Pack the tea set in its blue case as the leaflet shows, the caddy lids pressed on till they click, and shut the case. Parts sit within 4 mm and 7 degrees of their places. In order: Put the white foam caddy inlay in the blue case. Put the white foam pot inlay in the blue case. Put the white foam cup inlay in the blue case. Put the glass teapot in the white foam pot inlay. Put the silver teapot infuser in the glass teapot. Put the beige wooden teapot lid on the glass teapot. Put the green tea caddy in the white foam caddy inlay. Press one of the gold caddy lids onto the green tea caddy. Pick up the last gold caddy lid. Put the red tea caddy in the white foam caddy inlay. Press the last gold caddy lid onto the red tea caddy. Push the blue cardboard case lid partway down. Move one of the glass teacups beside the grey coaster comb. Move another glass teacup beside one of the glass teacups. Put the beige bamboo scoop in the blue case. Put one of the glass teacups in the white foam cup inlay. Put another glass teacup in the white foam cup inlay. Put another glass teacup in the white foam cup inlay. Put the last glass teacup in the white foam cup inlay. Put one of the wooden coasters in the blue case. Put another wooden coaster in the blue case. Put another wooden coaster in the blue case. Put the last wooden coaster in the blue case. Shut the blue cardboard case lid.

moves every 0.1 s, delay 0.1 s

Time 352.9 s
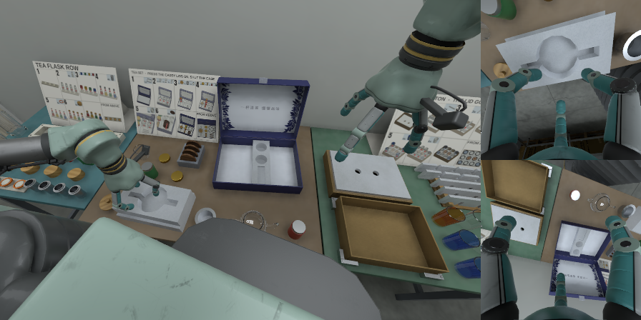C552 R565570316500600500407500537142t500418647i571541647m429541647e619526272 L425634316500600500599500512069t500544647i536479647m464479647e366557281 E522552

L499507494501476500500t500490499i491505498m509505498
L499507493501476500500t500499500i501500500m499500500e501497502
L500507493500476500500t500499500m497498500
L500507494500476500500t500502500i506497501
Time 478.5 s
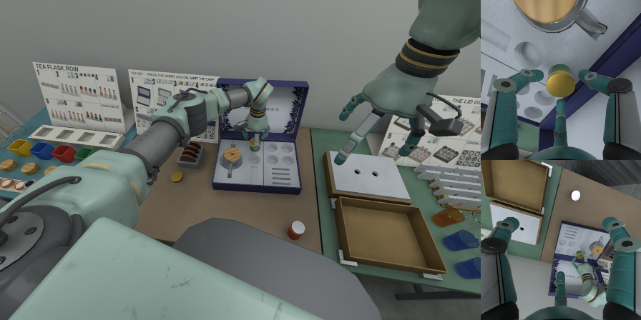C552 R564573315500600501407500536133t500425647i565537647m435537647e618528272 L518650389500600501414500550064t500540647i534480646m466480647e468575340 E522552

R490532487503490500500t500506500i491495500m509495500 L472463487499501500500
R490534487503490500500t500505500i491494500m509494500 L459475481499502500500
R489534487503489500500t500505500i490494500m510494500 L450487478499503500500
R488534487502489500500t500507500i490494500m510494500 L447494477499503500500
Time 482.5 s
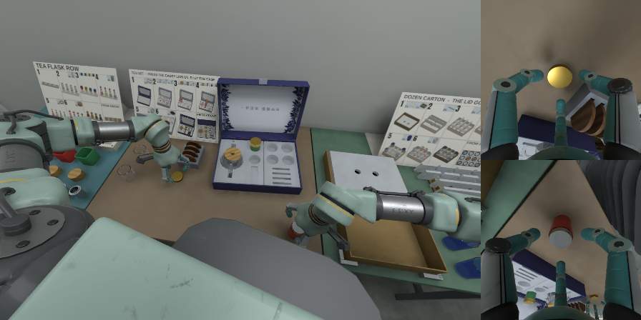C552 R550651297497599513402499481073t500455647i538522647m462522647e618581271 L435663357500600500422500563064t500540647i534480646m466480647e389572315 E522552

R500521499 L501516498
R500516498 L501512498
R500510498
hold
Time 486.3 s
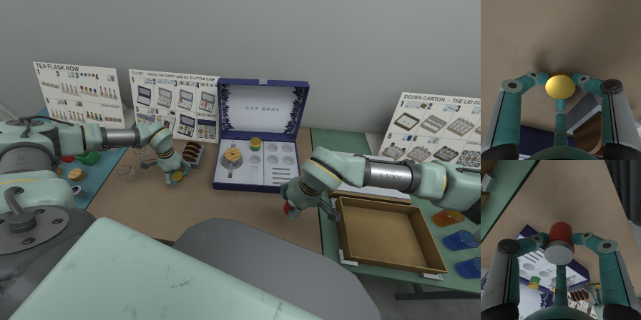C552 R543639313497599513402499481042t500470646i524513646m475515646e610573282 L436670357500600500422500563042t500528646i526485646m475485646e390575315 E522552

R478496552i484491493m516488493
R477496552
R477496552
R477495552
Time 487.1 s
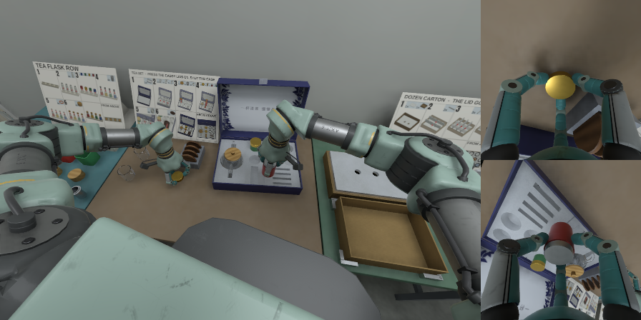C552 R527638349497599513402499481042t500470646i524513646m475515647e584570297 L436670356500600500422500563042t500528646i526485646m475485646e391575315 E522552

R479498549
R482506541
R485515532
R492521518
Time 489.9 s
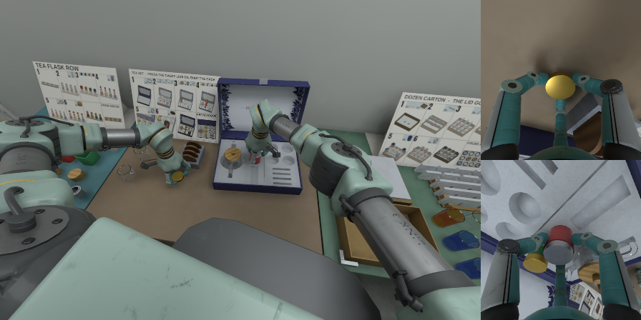C552 R518653371497599514402500481042t500469647i523513646m474514647e550578300 L436670356500600500422500563042t500528646i525485646m475485646e391575315 E522552

R501505497
R501505497
R501505497
R501505497
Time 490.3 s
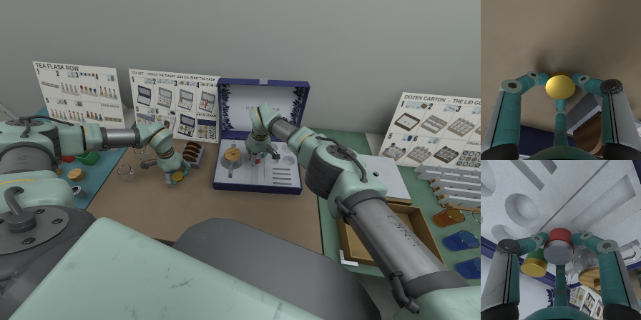C552 R518656371497599514402500481042t500469647i523513646m474514647e548579300 L436670356500600500422500563042t500528646i525485646m475485646e391575315 E522552

R501505496
hold
R501498496
hold
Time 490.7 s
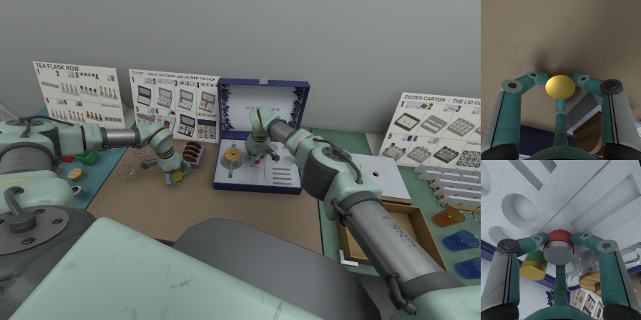C552 R518657371497599514402500481042t500469647i523513646m474514647e547580299 L436670356500600500422500563042t500528646i525485646m475485646e391575315 E522552

hold
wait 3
Ri487491494m515489493
Rt500507498i494495498m507495498
Rt500499500i500500501m500500501
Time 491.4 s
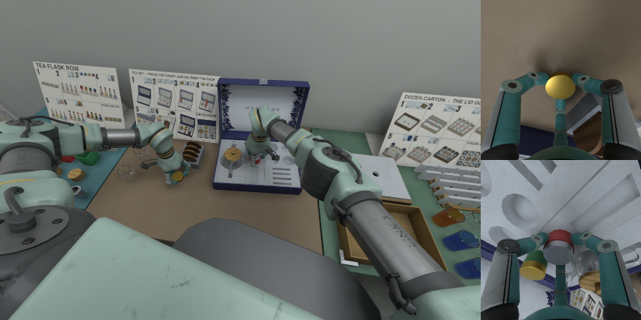C552 R518657371497599514402500481042t500469647i523513646m474514647e547580299 L436670356500600500422500563042t500528646i525485646m475485646e391575315 E522552

Rt500498500i501501500m499501500
Rt500497500i502501500m498501500
Rt500497500i503502499m497501499
Rt500494500i508505500m494503499
Rt500496500m495503500
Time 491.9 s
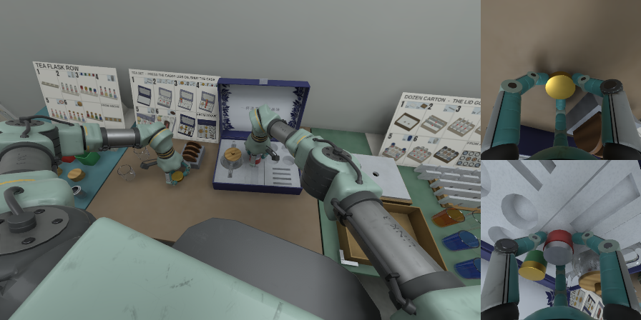C552 R518657371497599514402500481048t500466647i525515646m471516647e547580299 L436670356500600500422500563042t500528646i525485646m475485646e391575315 E522552

Rt500498500m497502500
hold
Rm500501500
hold
hold
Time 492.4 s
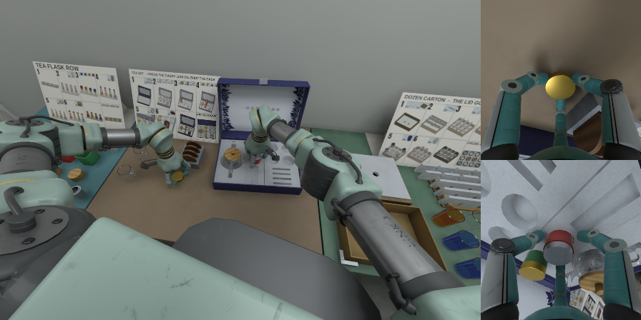C552 R518657371497599514402500481060t500462647i532519647m467519647e547580299 L436670356500600500422500563042t500528646i525485646m475485646e391575315 E522552

hold
R501496496 L501496499
R501487496 L500487499
R502476496 L500475499
R501462495 L500460499
R502453494 L501449498
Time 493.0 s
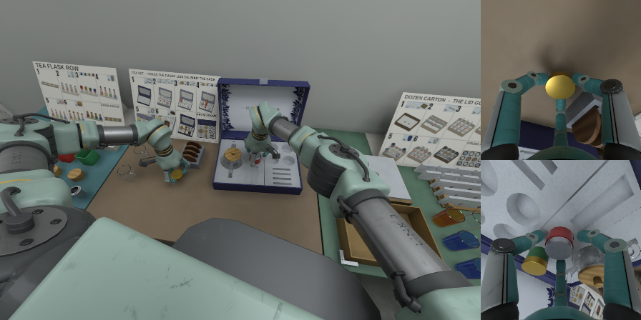C552 R518653371497599514402500481060t500462647i532519647m467519647e550579300 L436665356500600500422500563042t500528646i525485646m475485646e390574315 E522552

R506450489 L501442499
R513453482499501500500 L503442499
R521463472498502500500 L513448501
R528474465497503500500 L526457503500501500500
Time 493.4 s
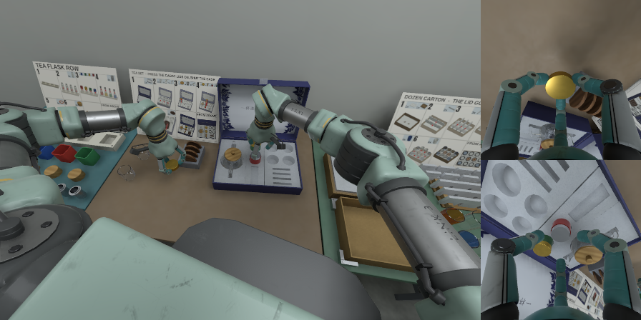C552 R520638367497599514402500482060t500462647i532519647m467519647e562570302 L436647357500600500422500563042t500528646i525485646m475485646e386566313 E522552

R533483460497503500500 L541471505500502500500
R536487458497503500500 L550483507500503500500
R536488458497503500500 L556491508500503500500
R535488458497503500500 L557495509500503500500
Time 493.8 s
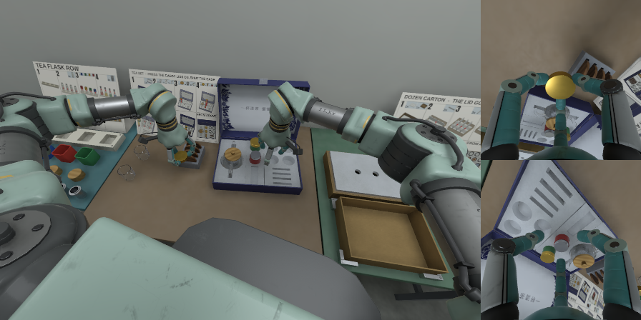C552 R531632355498599512401500485060t500462647i532519647m467519647e580565299 L449638359500600500424500565042t500528646i525485646m475485646e391565318 E522552

R533487458497503500500 L557496509500503500500e545506533
R533487458497503500500 L556496509
R533488459497503500500 L556495508500503500500
R534488459497503500500 L556496508
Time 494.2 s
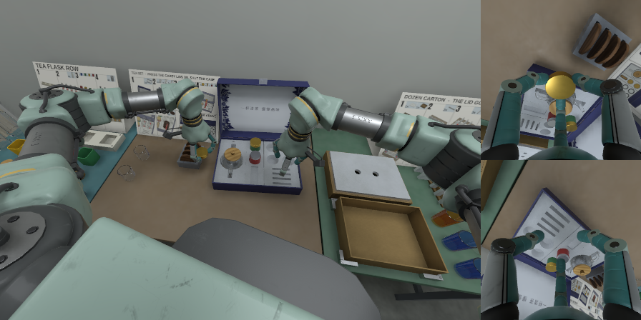C552 R542628341498600509401499489060t500462647i532519647m467519647e596563293 L468637362500600499426501567042t500528646i525485646m475485646e404567329 E522552

R534488459497503500500 L557496509501503500500
R535488458497503500500 L557496510501503500500
R535488458497503499500 L557495510501503500500
R534488459497503499500 L557495510
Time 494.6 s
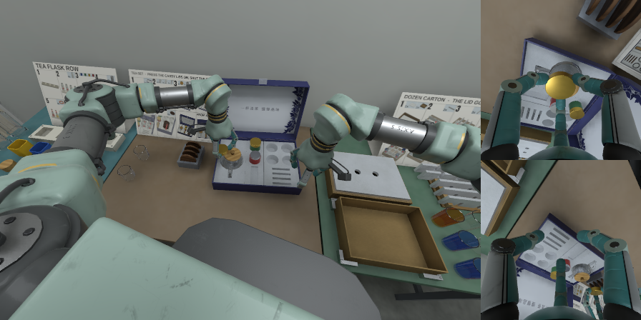C552 R553624327499600506400499492060t500462647i532519647m467519647e610561284 L487636366500600500428500570042t500528646i525485646m475485646e420569337 E522552

R534488460497503499500 L557495509500503500500
R534488460498503500500 L557497509
R534488460498503500500 L555502509501503500500
R533488459497503500500 L550510508
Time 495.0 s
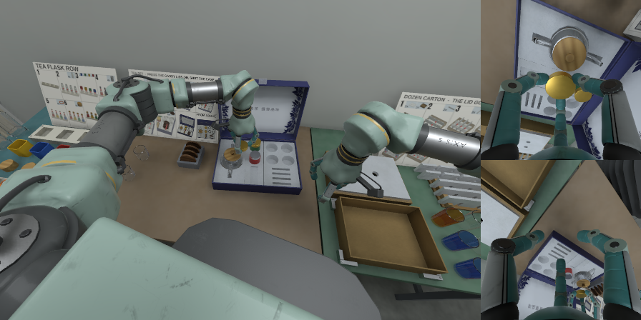C552 R564621314500600504400500496060t500462647i532519647m467519647e621558274 L506636370500600499430500572042t500528646i525485646m475485646e439569342 E522552

R530488462 L536522505501502500500
R526490466497502500500 L520531501
R520491473498502499500 L508531500
R514493480 L501525499
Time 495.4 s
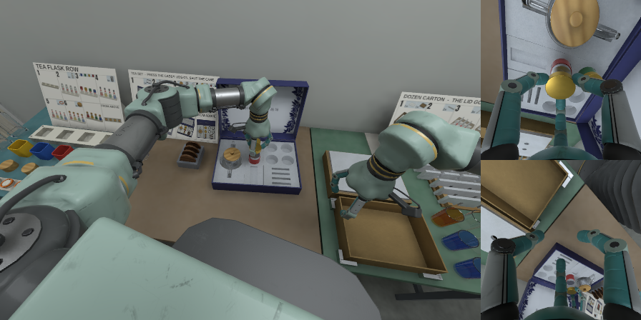C552 R574617302499600501400499499060t500462647i532519647m467519647e630555262 L517643372499600500432500573042t500528646i525485646m475485646e453572342 E522552

R507495488 L500514499
hold
hold
R500499499 L499499499
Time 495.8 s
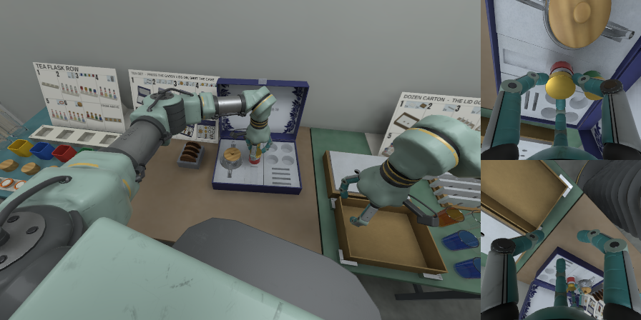C552 R577616298500600501400500500060t500462647i532519647m467519647e634554256 L518649372500600500432500573042t500528646i525485646m475485646e455577341 E522552

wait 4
R498499499 L498499499
L497499499
hold
hold
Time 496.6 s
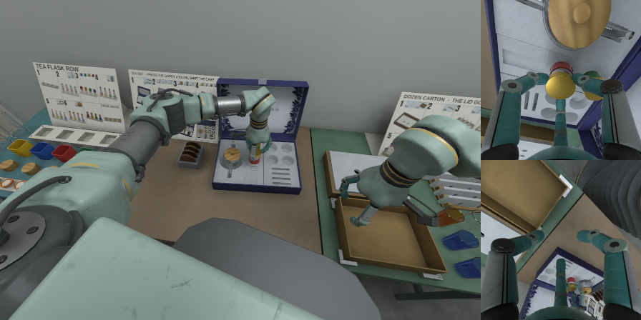C552 R577616298500600500400500500060t500462647i532519647m467519647e634554256 L517649372500600500432500573042t500528646i525485646m475485646e455577341 E522552

hold
Li485507494
hold
L500499500
hold
L500500501
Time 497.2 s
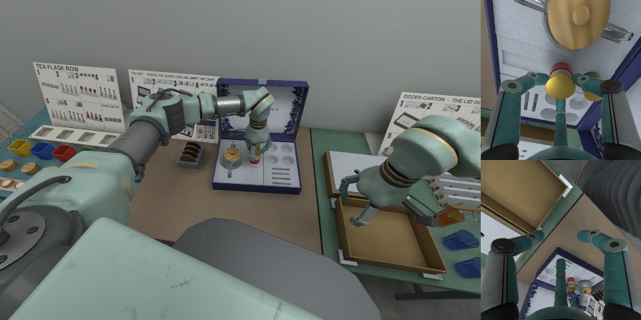C552 R577616298500600500400500500060t500462647i532519647m467519647e634554257 L517649372500600500432500573042t500528646i525484646m475485646e454577341 E522552

L499502500
L499503499
L499503499
L499503499
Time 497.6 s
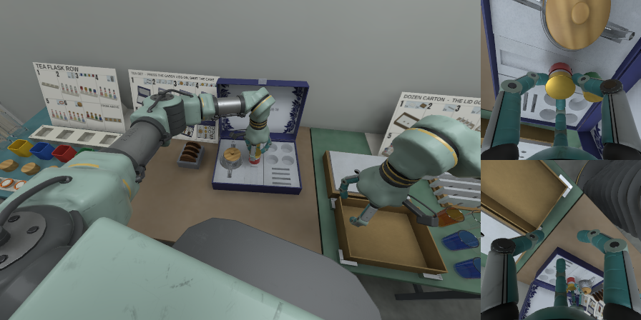C552 R577616298500600500400500500060t500462647i532519647m467519647e634554257 L517650372500600500432500573042t500528646i525484646m475485646e455577341 E522552

L499503499
L499503499
L499503499
L499503499
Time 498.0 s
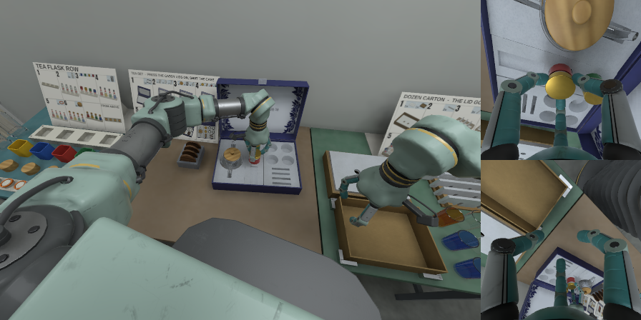C552 R577616298500600500400500500060t500462647i532519647m467519647e634554257 L517651372500600500432500573042t500528646i525484646m475485646e455578341 E522552

L499503499
L499503499
L500503499
L499504499
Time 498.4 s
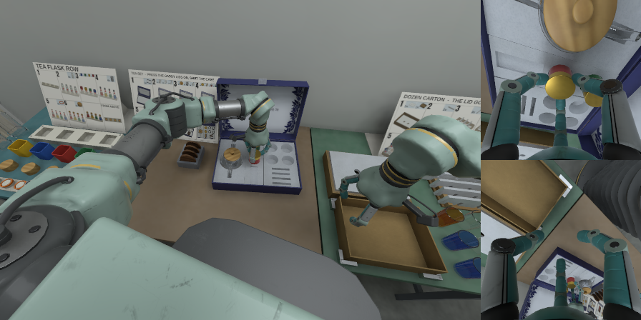C552 R577616298500600500400500500060t500462647i532519647m467519647e634554257 L517653372500600500432500573042t500528646i525484646m475485646e455579341 E522552

L499505499t499488495i486509494
L499499499
hold
hold
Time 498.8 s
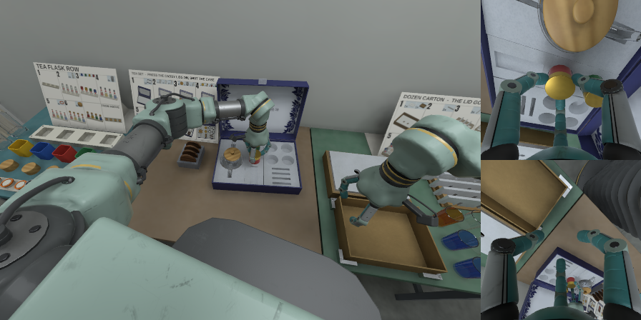C552 R577616298500600500400500500060t500462647i532519647m467519647e634554257 L517653373500600500432500573042t500528646i525485646m475485646e456579341 E522552

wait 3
Lt499490497i487507496m513508495
Lt500496499i494503499m506504499
Lt500501500i501500500m499500500
Lt500502500i501499500m499499500
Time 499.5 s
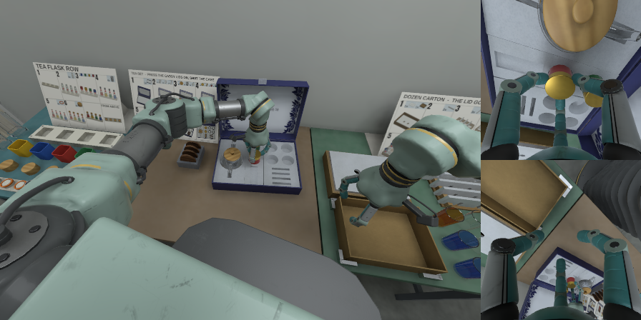C552 R577616298500600500400500500060t500462647i532519647m467519647e634554257 L517653372500600500432500573044t500529646i526484646m475484646e455579341 E522552

Lt500503500i502499500m498498500
Lt500503500i503498500m497498500
Lt500505500i505498500m495498500
Lt500505500i503498500
Li502499500
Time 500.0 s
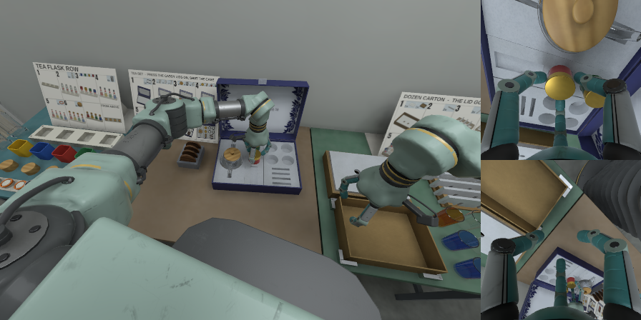C552 R577616298500600500400500500060t500462647i532519647m467519647e634554256 L517653372500600500432500573052t500533646i530482646m471482646e455579340 E522552

hold
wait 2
L500487499
L499474499
L498459499500503500500
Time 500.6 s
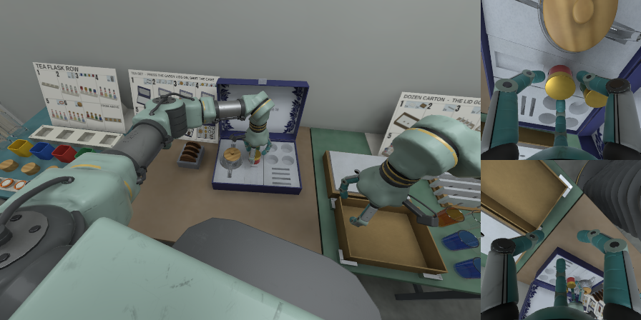C552 R577616298500600500400500500060t500462647i532519647m467519647e634554256 L517653372500600500432500573057t500537646i532482646m468481646e455579341 E522552

L495451499500506500500
L493448500500512500500
L490449501499516500500
L488453502499519500500
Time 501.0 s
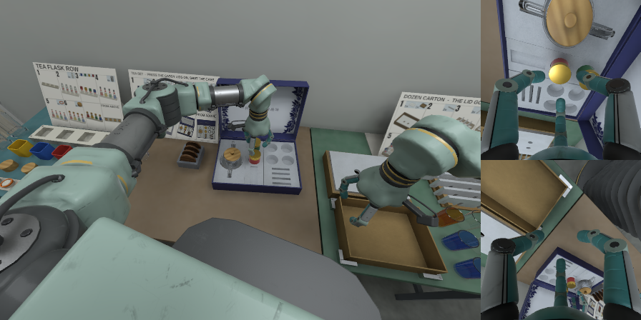C552 R577616298500600500400500500060t500462647i532519647m467519647e634554256 L516638372500600500436500577057t500537646i532482646m468481646e452570343 E522552

L487457501499521500500
L487460502500522500500
L487461502500522500500
L487461502500522500500
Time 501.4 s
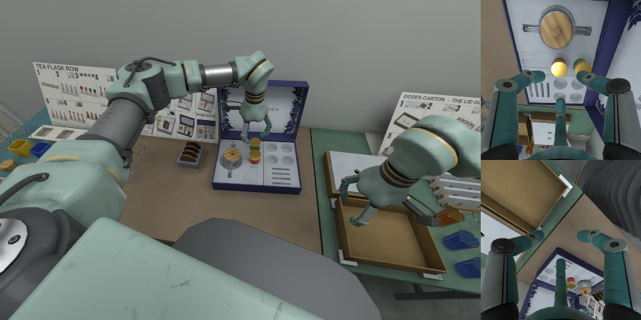C552 R577616298500600500400500500060t500462647i532519647m467519647e634554256 L513623373500600500456500590057t500537646i532482646m468481646e448559344 E522552

L487461502500522500500
L488461501500522500500
L488461502500522500500
L487461502500522500500
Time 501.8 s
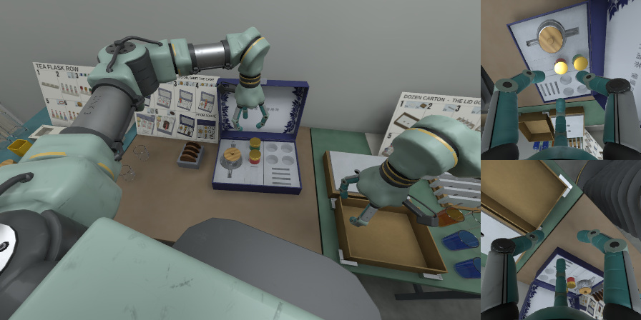C552 R577616298500600500400500500060t500462647i532519647m467519647e634554256 L508611374500600500481500598057t500537646i532482646m468481646e444550344 E522552

L487460502499522500500
L487461502500522500500
L487462503500522501500
L487465507501522501500
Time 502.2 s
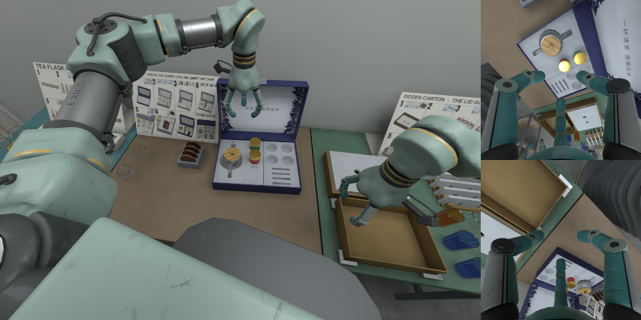C552 R577616298500600500400500500060t500462647i532519647m467519647e634554256 L504598375500600500506500600057t500537646i532482646m468481646e441540343 E522552

L487470513502521501500
L486477521504521502500
L486483527506521502500
L486488533507521503500
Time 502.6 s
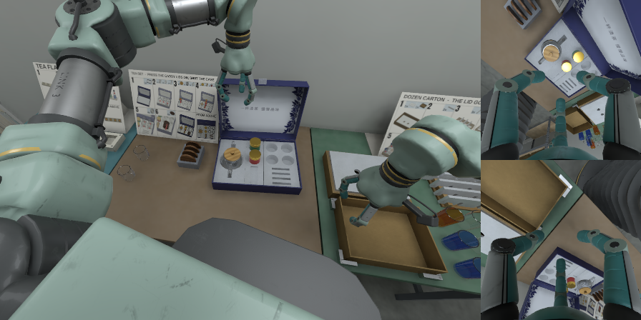C552 R577616298500600500400500500060t500462647i532519647m467519647e634554257 L500588380499600502531499595057t500537646i532482646m468481646e440533342 E522552

L485492537508520503500
L485494539509520503500
L484495539510520503500
L485495539510520503500
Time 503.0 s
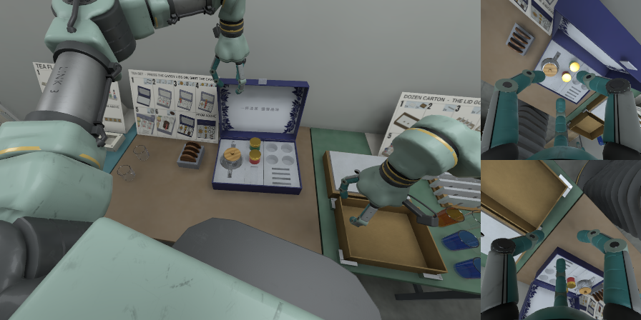C552 R577616298500600500400500500060t500462647i532519647m467519647e634554256 L495585392498599510553492585058t500537646i532482646m468481646e441530341 E522552

L485494539510520503500
L485495539509520502500
L486495539509520502500
L486495539509520502500
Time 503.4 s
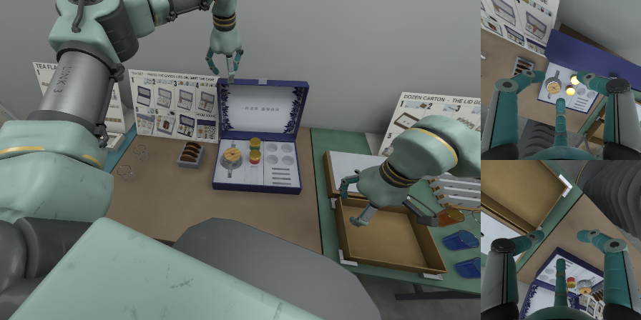C552 R577616298500600500400500500060t500462647i532519647m467519647e634554256 L491583406498598522571486569058t500537646i532482646m468481646e443530342 E522552

L486495538510520503500
L486495536509518503500
L488495531508516502500
L490496525506513502500
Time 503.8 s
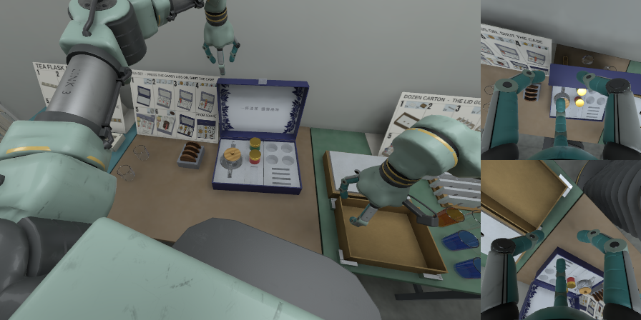C552 R577616298500600500400500500060t500462647i532519647m467519647e634554256 L486582420502595531585482549058t500537646i532482646m468481646e446532342 E522552

L492497518505510501500
L496497510
hold
hold
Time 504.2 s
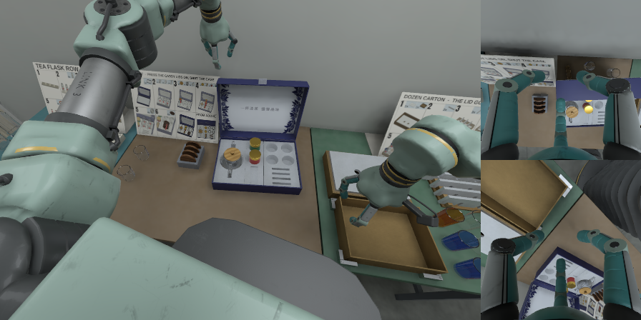C552 R577616298500600500400500500060t500462647i532519647m467519647e634554256 L484581428505593536591481536058t500537646i532482646m468481646e450534343 E522552

L499499497
hold
hold
hold
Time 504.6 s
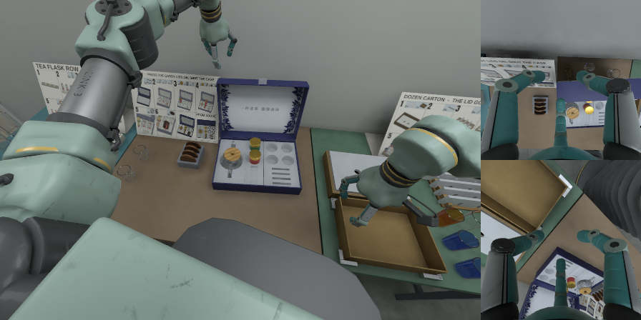C552 R577616298500600500400500500060t500462647i532519647m467519647e634554256 L483581429505593536591481536058t500537646i532482646m468481646e450534343 E522552

hold
hold
L500499496
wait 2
L499498496
hold
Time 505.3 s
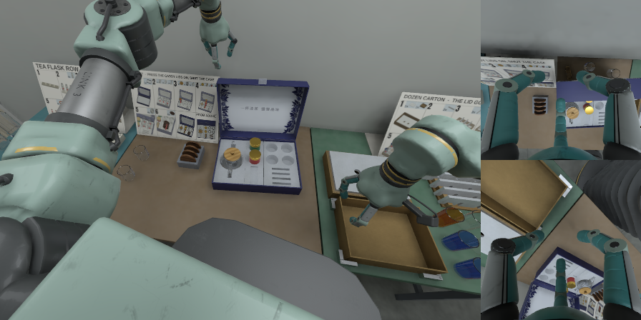C552 R577616298500600500400500500060t500462647i532519647m467519647e634554256 L484581428505593536591481536058t500537646i532482646m468481646e450534343 E522552

hold
hold
R496496508502496499500t500492500i507504500m493504500
R493492519504492497500t500484500i515508500m486508500
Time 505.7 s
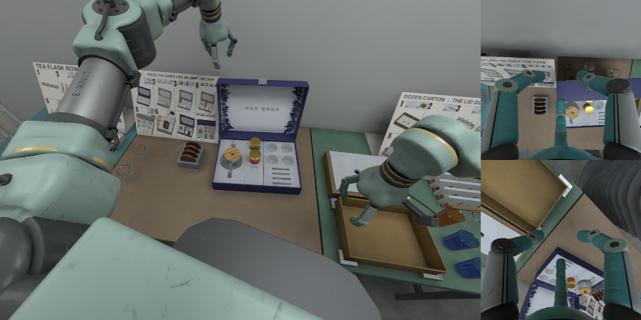C552 R577616298500600500400500500060t500462647i532519647m467519647e634554256 L483581428505593536591481536058t500537646i532482646m468481646e449534343 E522552

R488488532507488496500t500485500i514508500m486508500
R485485540509484495500
R484483545511482494500
R483483547511482494500
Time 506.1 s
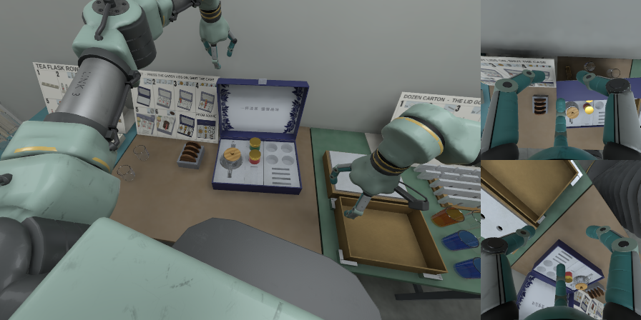C552 R574613307504600507401504488091t500446647i546527647m454527647e630551263 L483581428505593536591481536058t500537646i532482646m468481646e449534343 E522552

R483482548511482494500
R483482547511482494500
R484482547511481494500
R484483546512481493500 L500499497
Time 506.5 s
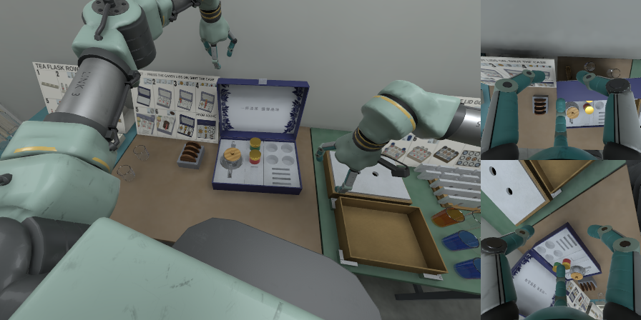C552 R569608324508598520406514468093t500445647i547527647m452528647e622546272 L483581428505593536591481536058t500537646i532482646m468481646e449534343 E522552

R484483547512481494500
R484483547512481494500
R484483547511482494500
R484483547511482494500
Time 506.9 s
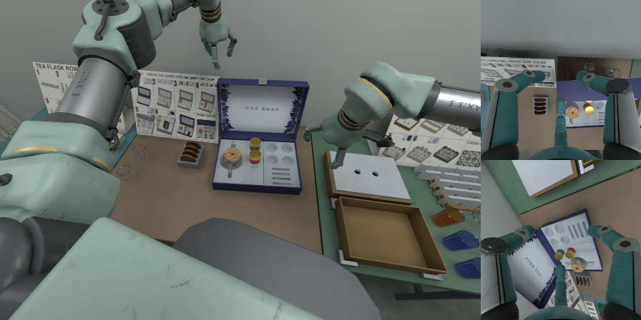C552 R563602341509594534417526451094t500445647i547527647m452528647e615543279 L483581428505593536591481536058t500537646i532482646m468481646e449534343 E522552

R484483547511482494500
R484483547511481494500
R484483546511481494500
R484484546512482493500
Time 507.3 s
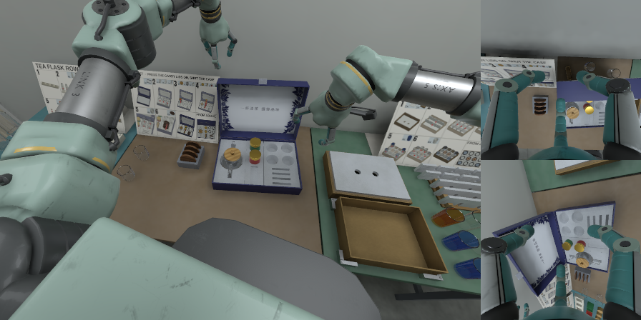C552 R558597358506588547431538438094t500445647i547527647m452528647e609541285 L484581428505593536591481536058t500537646i532482646m468481646e449534343 E522552

R485487544511482492500
R487492541511482491500
R489498538511483490500
R491503535511484489500
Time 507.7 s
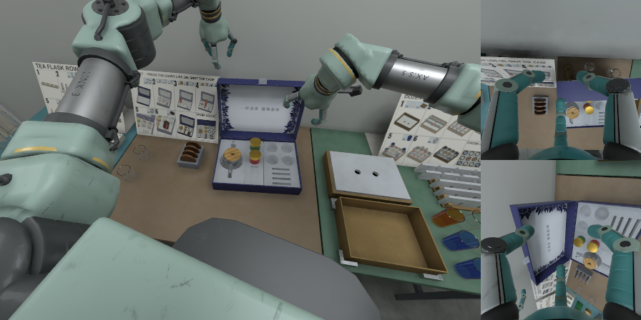C552 R553593374503581558449551431094t500445647i547527647m452528647e602542289 L483581428505593536591481536058t500537646i532482646m468481646e449534342 E522552

R492506532510485487500
R492507531510485487500
R492508531510485487500
R492508531510485487500
